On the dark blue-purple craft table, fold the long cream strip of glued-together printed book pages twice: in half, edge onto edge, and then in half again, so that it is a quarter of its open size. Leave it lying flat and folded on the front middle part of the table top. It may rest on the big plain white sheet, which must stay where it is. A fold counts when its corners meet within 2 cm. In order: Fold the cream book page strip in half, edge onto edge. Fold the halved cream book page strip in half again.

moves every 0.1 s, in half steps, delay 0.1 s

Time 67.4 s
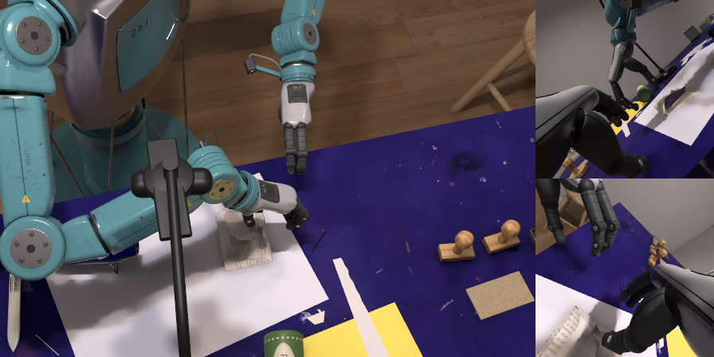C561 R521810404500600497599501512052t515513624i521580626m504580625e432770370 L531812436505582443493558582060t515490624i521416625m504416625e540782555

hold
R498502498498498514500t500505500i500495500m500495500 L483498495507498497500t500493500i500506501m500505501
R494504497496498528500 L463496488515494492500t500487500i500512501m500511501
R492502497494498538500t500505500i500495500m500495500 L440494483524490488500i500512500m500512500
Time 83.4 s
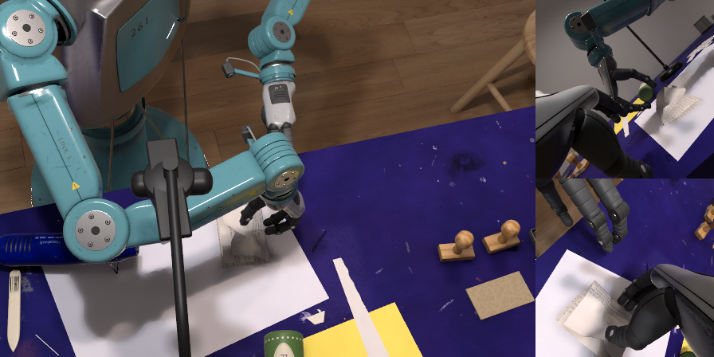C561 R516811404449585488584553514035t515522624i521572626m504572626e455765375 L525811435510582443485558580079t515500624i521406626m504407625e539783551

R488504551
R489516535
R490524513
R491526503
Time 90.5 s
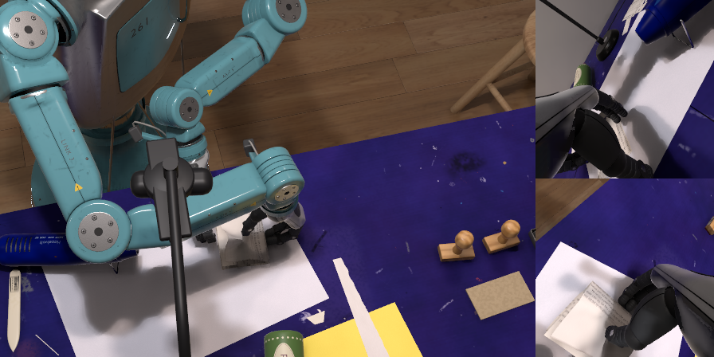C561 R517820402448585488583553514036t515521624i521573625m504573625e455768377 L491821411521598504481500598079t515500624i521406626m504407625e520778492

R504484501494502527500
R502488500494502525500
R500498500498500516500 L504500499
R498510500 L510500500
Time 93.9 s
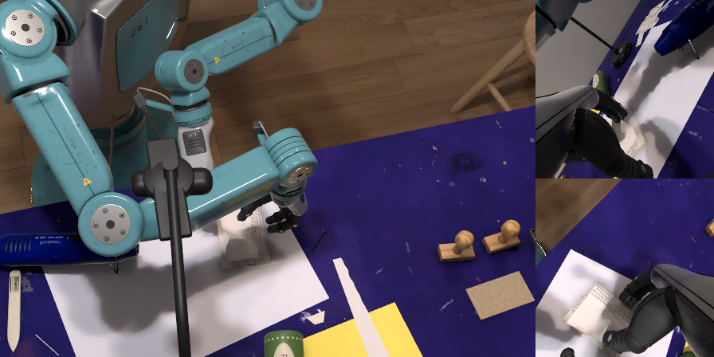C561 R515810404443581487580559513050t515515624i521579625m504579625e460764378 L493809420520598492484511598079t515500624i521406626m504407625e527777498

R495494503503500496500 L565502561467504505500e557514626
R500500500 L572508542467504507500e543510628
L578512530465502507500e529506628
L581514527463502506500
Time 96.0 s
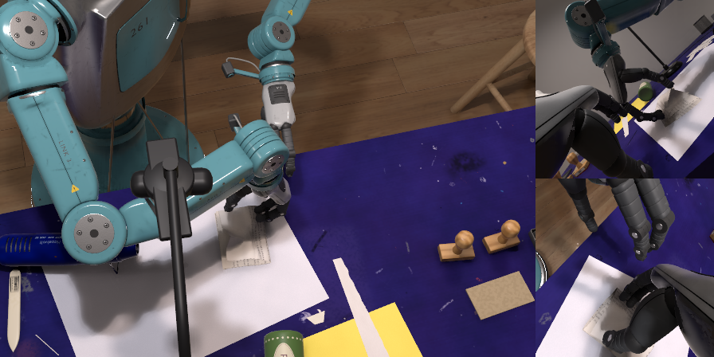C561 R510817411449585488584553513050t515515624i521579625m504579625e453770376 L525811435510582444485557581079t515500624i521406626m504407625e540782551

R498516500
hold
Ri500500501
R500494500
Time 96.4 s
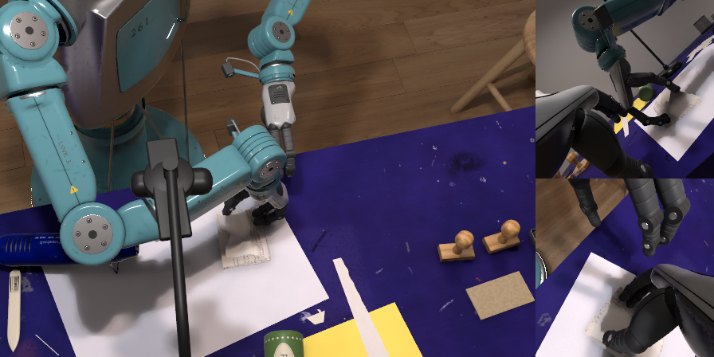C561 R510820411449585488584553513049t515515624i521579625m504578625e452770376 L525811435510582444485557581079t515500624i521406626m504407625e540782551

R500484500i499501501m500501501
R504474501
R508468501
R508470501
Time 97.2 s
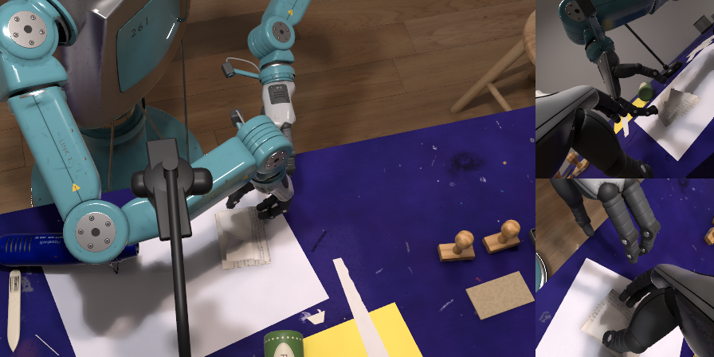C561 R511812410449585488584553513050t515515624i521579626m504580626e454767375 L525811435510582444485557581079t515500624i521406626m504407625e540782551

R511500443
R511500439
R511502443
R506508460
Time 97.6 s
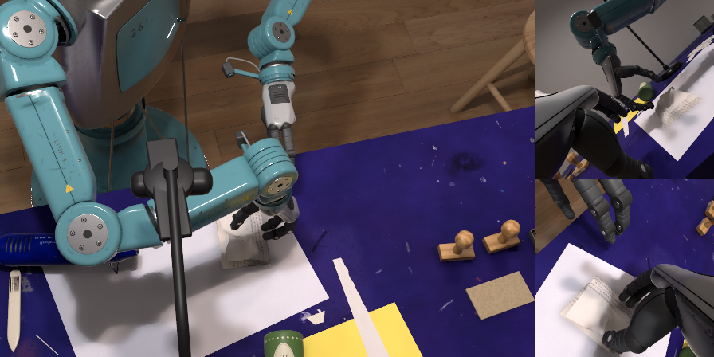C561 R514812399448585488584553514050t515515624i521579626m504580626e452765373 L525811435510582444485557581079t515500624i521406626m504407625e540782551

R499516480
R495522493
R494522499
R494522501
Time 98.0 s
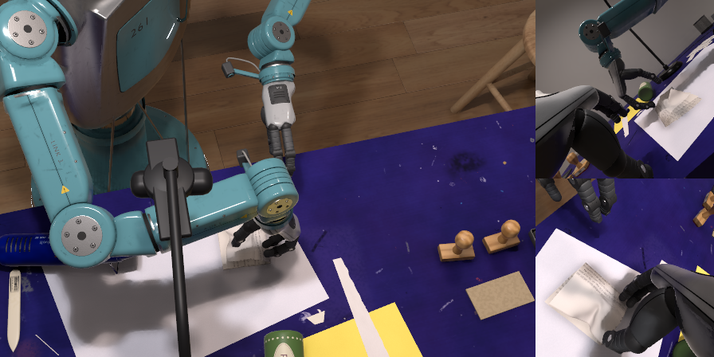C561 R514815394449585488584553514050t515515624i521579626m504580626e451765373 L525811435510582444485557581079t515500624i521406626m504407625e540782551

R494520499
R496518499
R498514500
R500508500
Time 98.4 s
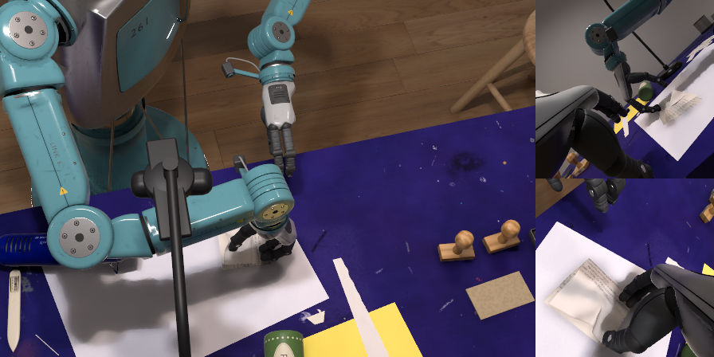C561 R513819394449585488584553513050t515515624i521579626m504580626e449767373 L525811435510582444485557581079t515500624i521406626m504407625e540782551

Rm500501500
R498492500
R500480500
R506464501i499501499
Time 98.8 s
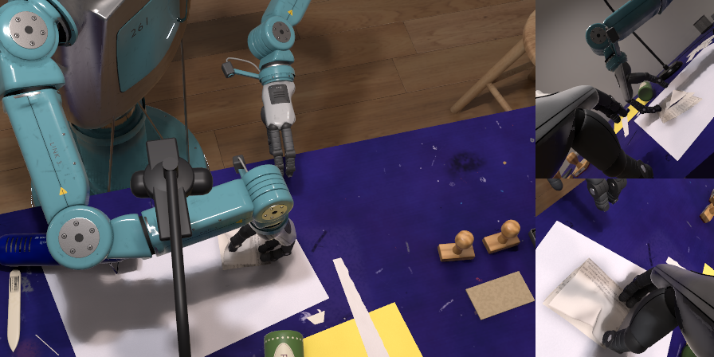C561 R513818394449585488584553514050t515515624i522579626m504579626e449767373 L525812435510582444485557581079t515500624i521406626m504407625e540782551

R512454502i499500500
R512458502
R510468502
R506482501
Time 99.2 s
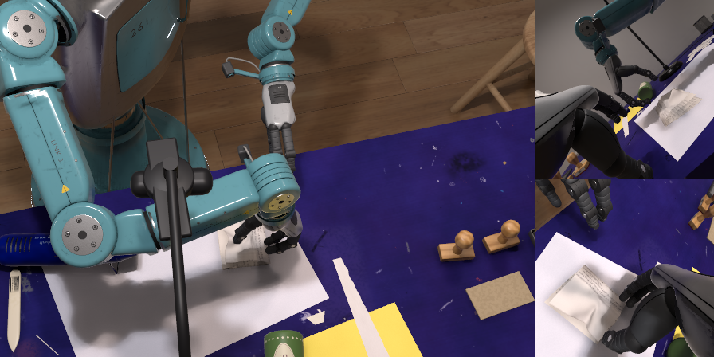C561 R515810394449585488584553513050t515515624i521579626m504580626e452764373 L525811435510582444485557581079t515500624i521406626m504407625e540782551

hold
hold
hold
hold
R485502504501500494500
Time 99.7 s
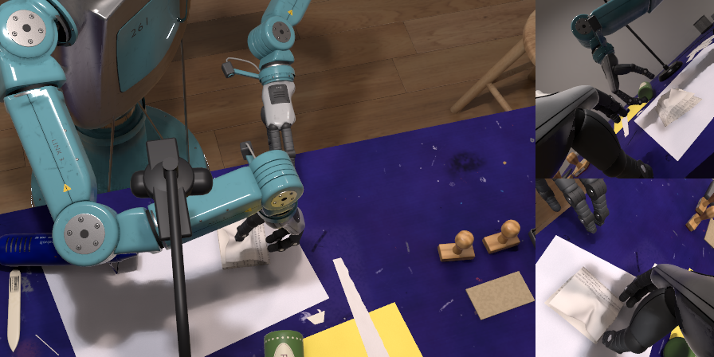C561 R515809394449585488584553513050t515515624i521579626m504580626e453763373 L525811435510582444485557581079t515500624i521406626m504407625e540782551

R467502507502498486500
R450504510503498480500e425500474
R439506513504500476500
R437508515506500477500
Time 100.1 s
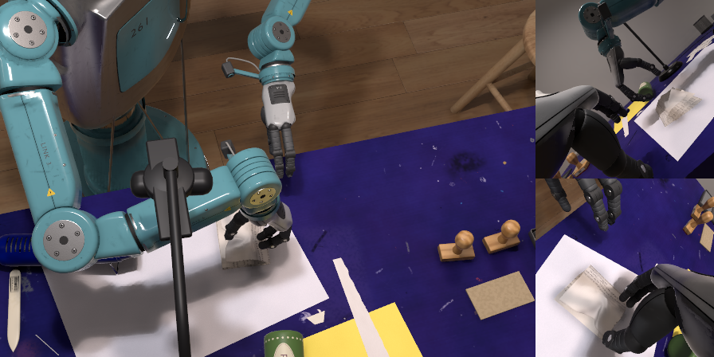C561 R510809395457589488588545515050t515515624i521579626m504580626e443763369 L525811435510582444485557581079t515500624i521406626m504407625e540782551

R443510515505500479500
R462518510504500486500
R479526505
R492526501
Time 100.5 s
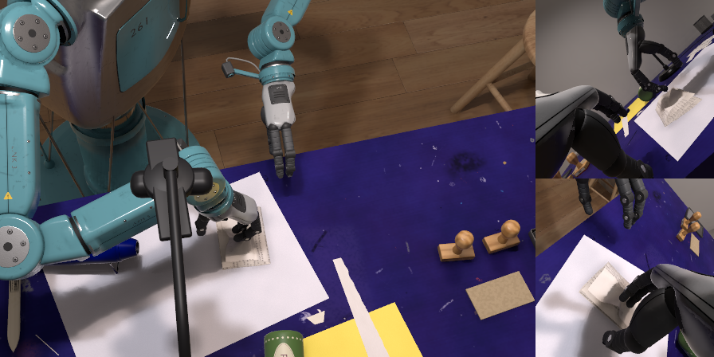C561 R499812398471595491594530516050t515515624i521579626m504580626e426763366 L525811435510582444485557581079t515500624i521406626m504407625e540782551

R494524501
R494520501
R494518501
R494516501
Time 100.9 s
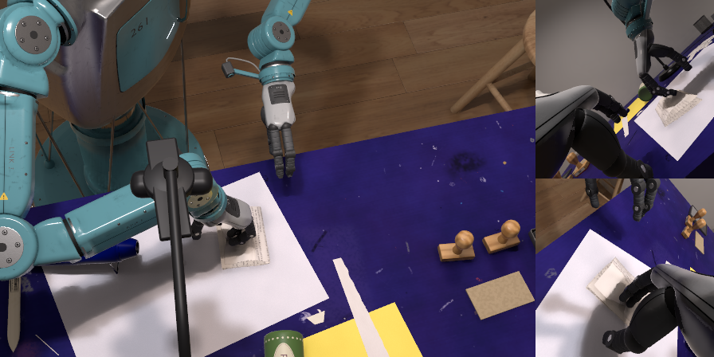C561 R497817399471595492594530516050t515515624i521579626m504580626e423764367 L525811435510582444485557581079t515500624i521406626m504407625e540782551

R494516501
R494514501
R494514501
hold
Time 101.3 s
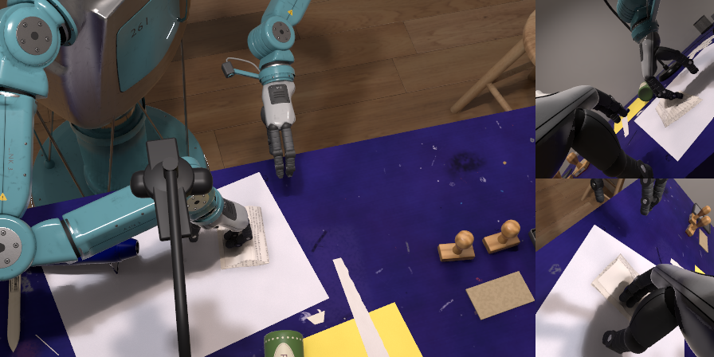C561 R496821399471595492594530516050t515515624i521579626m504580626e422765367 L525811435510582444485557581079t515500624i521406626m504407625e540782551

hold
Ri501500500
Rm500499499
hold
R500494500
R500486500m500501500
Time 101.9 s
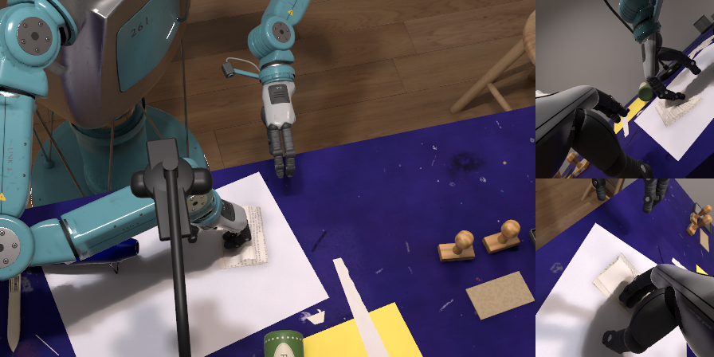C561 R495821399471595492594530516049t515515624i521579626m504579625e422765367 L525811435510582444485557581079t515500624i521406626m504407625e540782551

R500480498
R500478500
R502476500
R504474499
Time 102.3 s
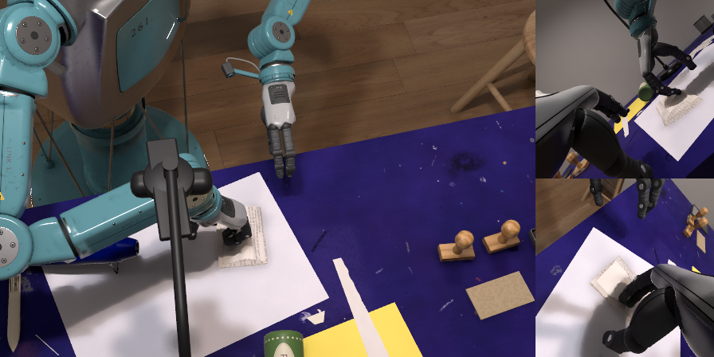C561 R495817399471595492594530516050t515515624i521579626m504580625e422764367 L525811435510582444485557581079t515500624i521406626m504407625e540782551

R511464494
R518456489
R518456489
R513466492
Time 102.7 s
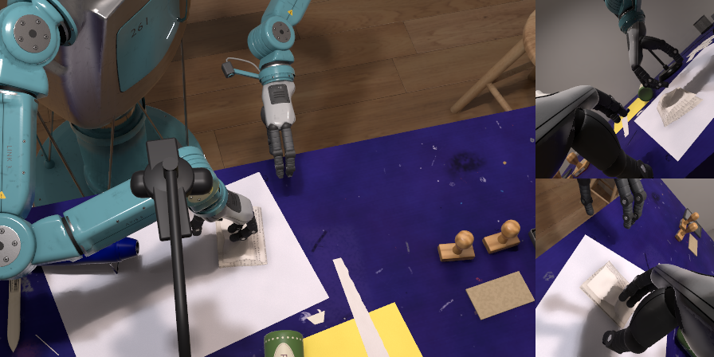C561 R498809397471595492594530516050t515515624i521579626m504580625e424762366 L525811435510582444485557581079t515500624i521406626m504407625e540782551

R509480495
hold
hold
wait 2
R515504510498502510500 L485496494508500499500
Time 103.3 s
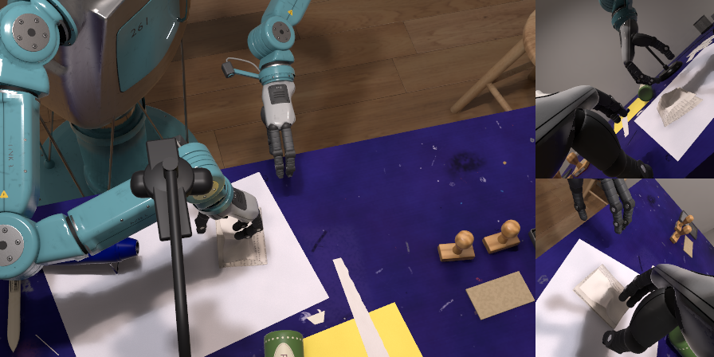C561 R499805396471595492594530516050t515515624i521579626m504580625e426760365 L525811435510582444485557581079t515500624i521406626m504407625e540782551

R531506519497502522500 L469494489518500499500
R546506527495504530500 L454492485527502498500
R552508532495506534500 L444490483533502497500e521472414
R553508535493506535500 L438490482537502498500
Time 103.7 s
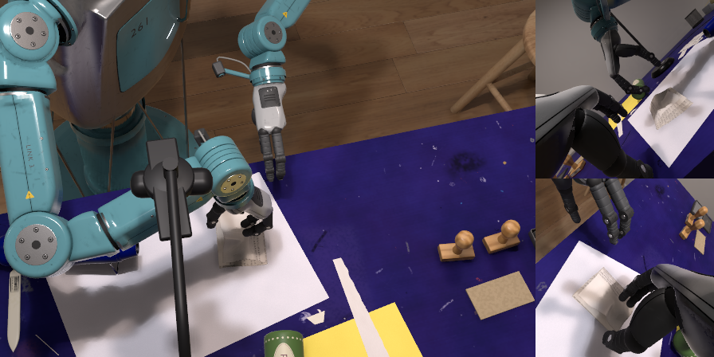C561 R505806400458590491589543514050t515515624i521579626m504580625e440763368 L519811433511588453486548587079t515500624i521406626m504407625e543780543

R553510535493504535500e610492549 L440492481537502498500
R545514533495504530500e592484545 L441496477535502497500
R534522528496504524500e567484537 L443500473533502497500
R515534519e534498526 L445508465529500498500
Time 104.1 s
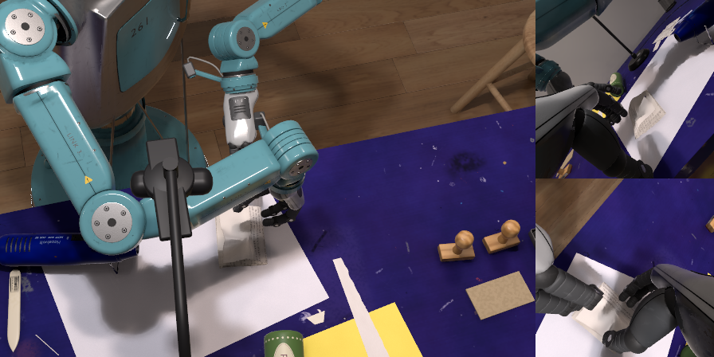C561 R515808407436576489576565508050t515515624i521579626m504580625e463762378 L506810430512597477488524596079t515500624i521406626m504407625e543775522

R502538512497500504500e506512511 L449514462525498498500
R493534507e495516503 L452520460521498497500
R493528505 L459524461519498497500
R496522501 L476528474512498498500
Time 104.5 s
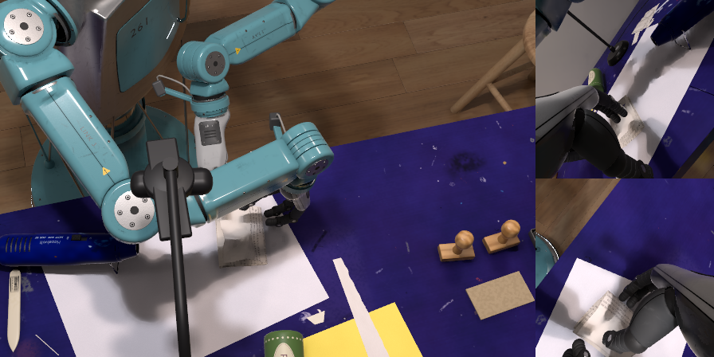C561 R516815410431572489571570507050t515515624i521579626m504580625e467763382 L495813423515599496488506599079t515500624i521406626m504407625e535773503

R494516501 L490530488
R496510499 L501528496
L502524498e493518509
L502520500e490522513
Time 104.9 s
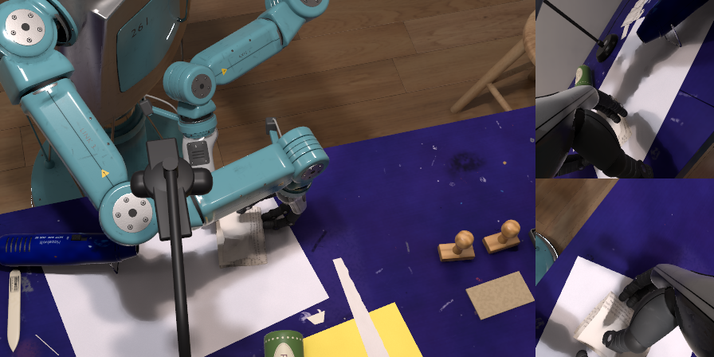C561 R515818410431572489572569507050t515515624i521579626m504580625e466765382 L492819420516599502487500599079t515500624i521406626m504407625e530775498

Rm500500501 L502516500500500500500e490520511
L506510501e495512507
L510506500
L510502500
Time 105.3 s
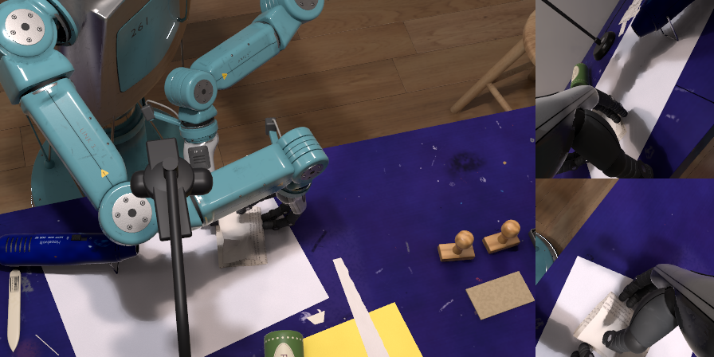C561 R515819410432572489572569507050t515515624i521579626m504579626e466765382 L493822420516599502487500599079t515500624i521406626m504407625e529778500

L510500502
L510500502
L510502502
hold
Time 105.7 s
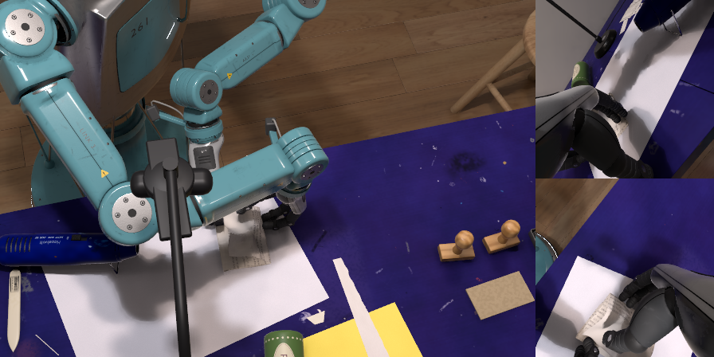C561 R515819410432572489572569507050t515515624i521579626m504579626e466765382 L495822420516599502487500599079t515500624i521406626m504407625e529778501

L504500501
hold
hold
L490498498
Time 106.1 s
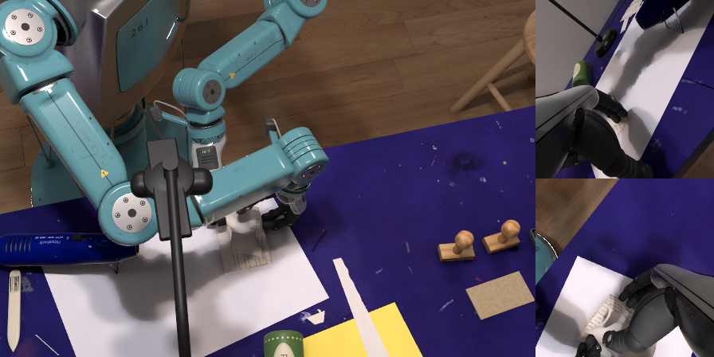C561 R515819410432572489572569507050t515515624i521579626m504579626e466765382 L496822420516599502487500599079t515500624i521406626m504407625e530778502

Rm500501499 L480496497
L474494498
R500498500 L476490498
R504492501 L484474500
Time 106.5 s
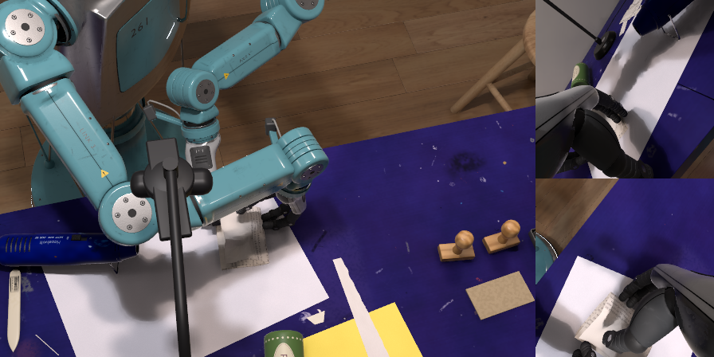C561 R515819410432572489572569507050t515515624i521579626m504579625e466765382 L492822420516599502487500599079t515500624i521406626m504407625e528778500

R508482499500500498500 L494456501
R507474491501498494500m500500501 L514450514494502501500
R503470478502498490500 L534456531486502502500
R498464461503498482500 L554466543479502503500e559496576
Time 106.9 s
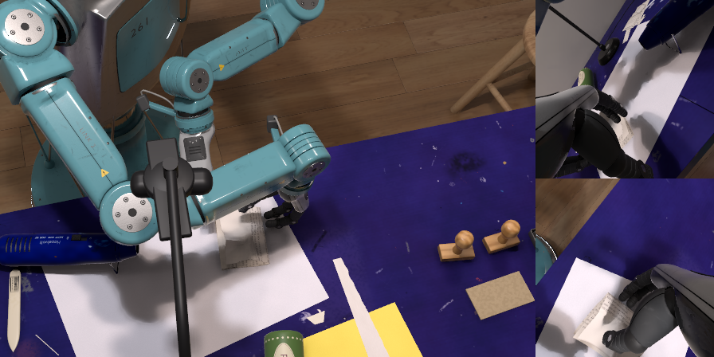C561 R516815410433573488573568507050t515515624i521579626m504580625e466764381 L491814421515599500487502599079t515500624i521406626m504407625e529777500

R492460450504498476500m500499500 L563478548475502504500e560498596
R491464452503498478500 L563488540471502504500
R493472465502498484500 L560498533469500503500
R497486481502498490500 L559506525467498503500
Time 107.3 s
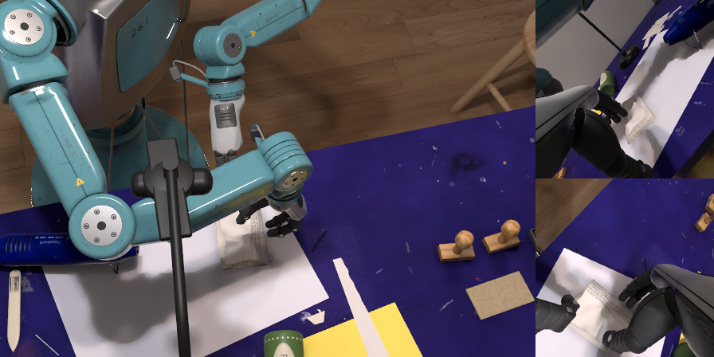C561 R515808400445583489582556510050t515515624i521579626m504579625e457760374 L503808429513598482489520597079t515500624i521406626m504407625e541777518

R499496494 L559510521465498503500
L560514519465498503500
L560514519465498503500
L552512516471498502500
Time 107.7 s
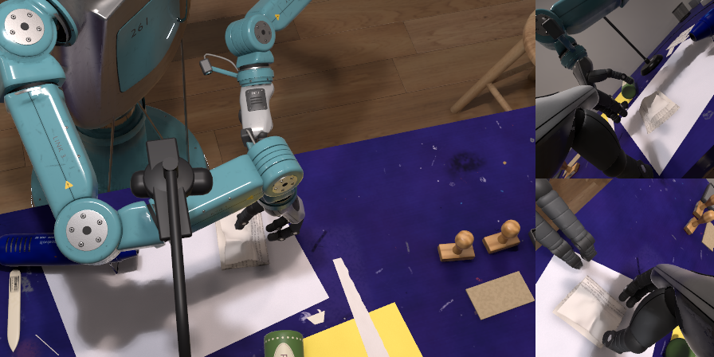C561 R515806398449585489585552511050t515515624i521579626m504579625e454759372 L516810433511590458487543589079t515500624i521406626m504407625e542781540

L539510512478498501500
L521506505486498500500
L508504503
hold
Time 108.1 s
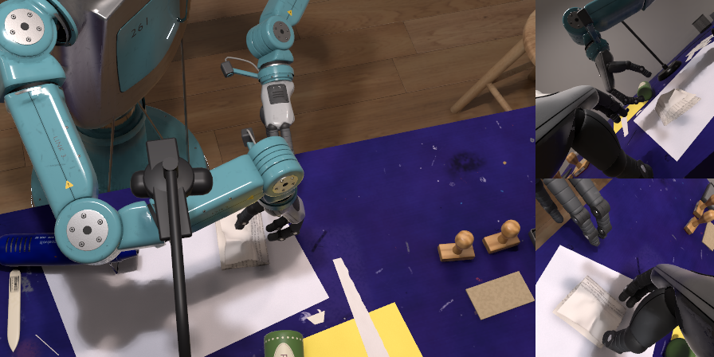C561 R515806398449585489584552511050t515515624i521579626m504579625e454759372 L524811435511582444485557581079t515500624i521406626m504407625e538784552

hold
R484504500501500494500
R464510500502500488500
R445514500505498481500
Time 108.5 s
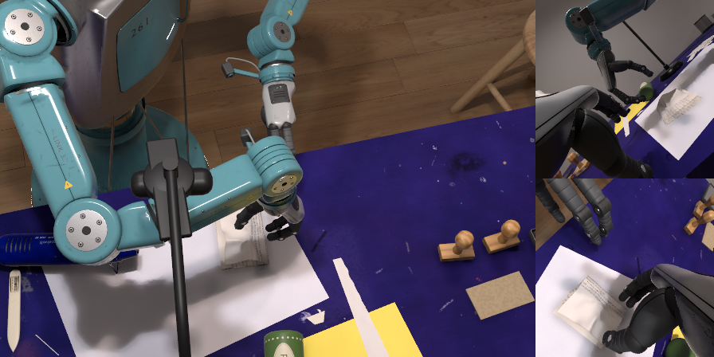C561 R514806398450586489585551511050t515515624i521579626m504579625e452760371 L525811435511582443485558580079t515500624i521406626m504407625e538785552

R435518502506498477500
R433518502504498476500
R439520503503498478500
R459526502502498486500
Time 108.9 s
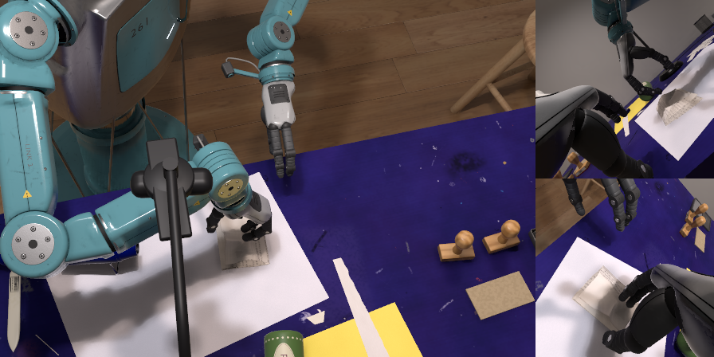C561 R502810398464593491592537513050t515515624i521579626m504579625e433761366 L525811435511582444485558580079t515500624i521406626m504407625e538785552

R478532501
R490530500
R496524499
R494520501
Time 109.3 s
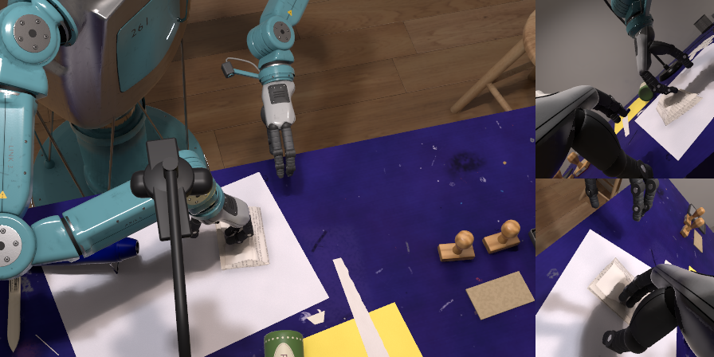C561 R496816399470595491594531514050t515515624i521579626m504579625e423761365 L525811435511582444485557580079t515500624i521406626m504407625e538785552

R494518501
R496518501
R496516499
R498510500
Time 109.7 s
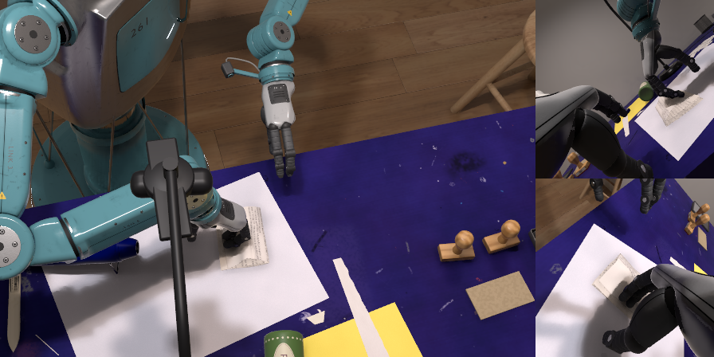C561 R495821399470595492594531514050t515515624i521579626m504579625e422763366 L525811435511582444485558580079t515500624i521406626m504407625e538785552

R500502500
R498494500
R498486500
R500480500
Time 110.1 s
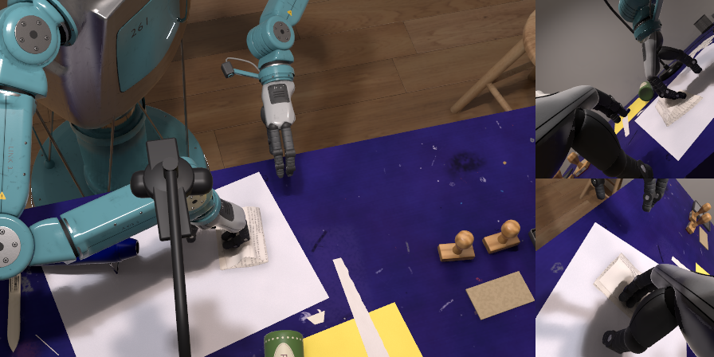C561 R495821399470595492594531514050t515515624i521579626m504579625e422762366 L525811435511582444485557580079t515500624i521406626m504407625e538785552

R502478500
R504478499
R509478495500500502500
R524472492501500506500e533490497
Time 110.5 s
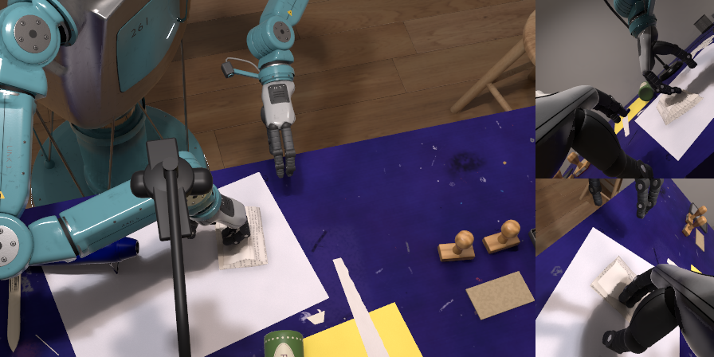C561 R495816399470595492594531514050t515515624i521579626m504579625e422761365 L525811435511582444485557580079t515500624i521406626m504407625e538785552

R541468486498500512500
R551464484498500514500
R551462482498500514500
R543468484498500512500
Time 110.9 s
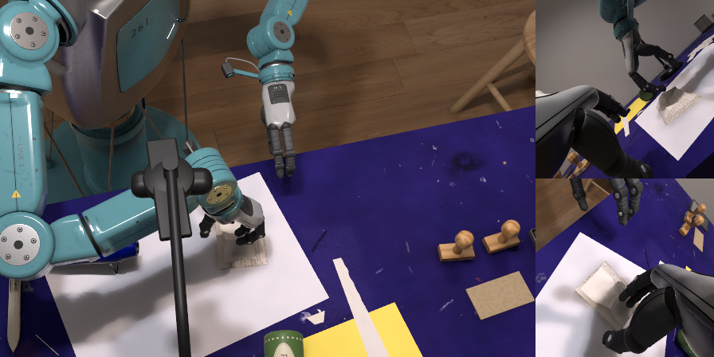C561 R502810396463593491592538514050t515515624i521579626m504579625e433760366 L525811435511582444485557580079t515500624i521406626m504407625e538785552

R532476489499500508500
R517488495
hold
R500500500
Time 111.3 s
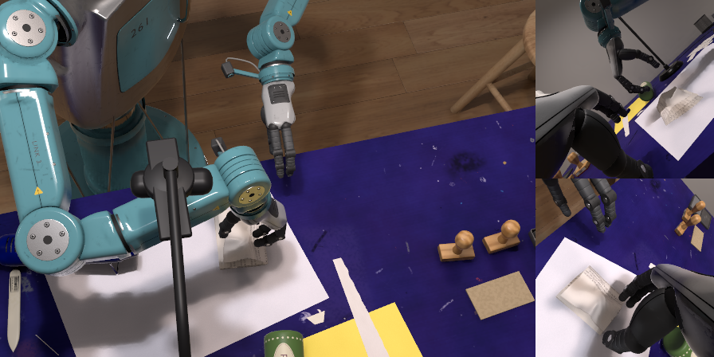C561 R509804394458590490589543514050t515515624i521579626m504579625e442758367 L525811435511582444485557580079t515500624i521406626m504407625e538785552

hold
R498500500 L501500496502500500500
R487506504499500494500 L500500484512502504500
R474514508502502486500 L501502468523504508500
R464520513503502478500 L502502458531504509500e547444418
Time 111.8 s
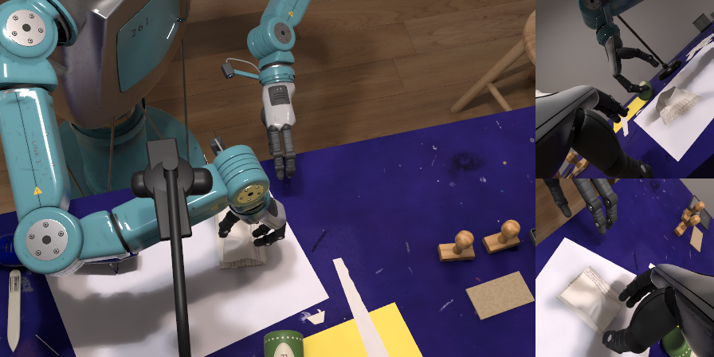C561 R508805394459591490590542514050t515515624i521579626m504579625e440759366 L525812434510584446485555582079t515500624i521406626m504407625e539783549

R455522515504500474500 L503502454535504507500e542436409
R453524517504500474500 L503502454537504508500e531434406
R455524515506500477500 L501504452537504508500e519436406
R468524511505500483500 L501504452537504510500
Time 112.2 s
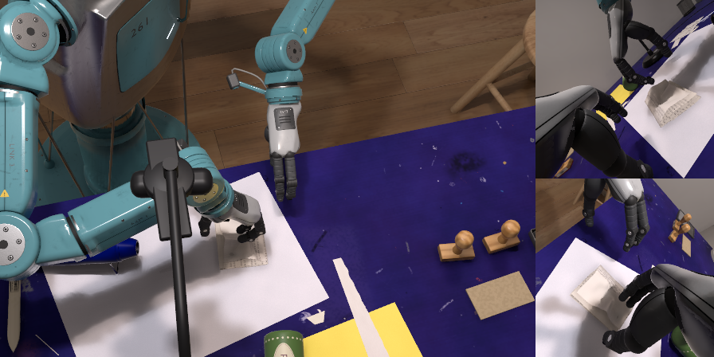C561 R500809397476597492596525514050t515515624i521579626m504579625e424759365 L525813425503595468485532594079t515500624i521406626m504407625e548771531

R481526507 L501504454537502510500
R490526502500500498500 L501506456537502510500
R494526499 L498510459533504507500
R496524499 L492518472521504505500
